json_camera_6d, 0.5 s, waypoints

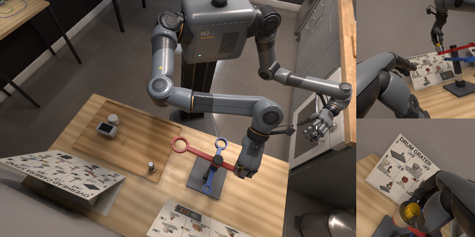R 237 173 666, -3 51 86, -36 80 -49, 19, tips 8 29 122, 25 65 125, 6 64 124, -13 42 57. L 581 48 869, -70 56 44, 29 -33 90, 96, tips 17 13 122, 29 -106 123, 6 -107 125, -18 -107 121. Base. Camera 976, 1 -51 -86
{"right": {"position": [0.237, 0.173, 0.666], "rotation": [0.932, 0.325, -0.160, -0.361, 0.795, -0.488], "gripper": 0.019, "thumb": [0.008, 0.029, 0.122], "index": [0.025, 0.065, 0.125], "middle": [0.006, 0.064, 0.124], "ring": [-0.013, 0.042, 0.057]}, "left": {"position": [0.581, 0.048, 0.869], "rotation": [-0.647, -0.760, -0.066, 0.294, -0.328, 0.898], "gripper": 0.096, "thumb": [0.017, 0.013, 0.122], "index": [0.029, -0.106, 0.123], "middle": [0.006, -0.107, 0.125], "ring": [-0.018, -0.107, 0.121]}, "base": [0.000, 0.000, 0.000]}

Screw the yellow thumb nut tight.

{"right": {"position": [0.237, 0.173, 0.667], "rotation": [0.929, 0.333, -0.162, -0.369, 0.793, -0.485], "gripper": 0.024, "thumb": [0.008, 0.026, 0.123], "index": [0.025, 0.068, 0.125], "middle": [0.006, 0.067, 0.124], "ring": [-0.014, 0.042, 0.057]}, "left": {"position": [0.581, 0.048, 0.869], "rotation": [-0.647, -0.760, -0.066, 0.294, -0.328, 0.898], "gripper": 0.096, "thumb": [0.017, 0.013, 0.122], "index": [0.029, -0.106, 0.123], "middle": [0.006, -0.107, 0.125], "ring": [-0.018, -0.107, 0.121]}, "base": [0.000, 0.000, 0.000]}
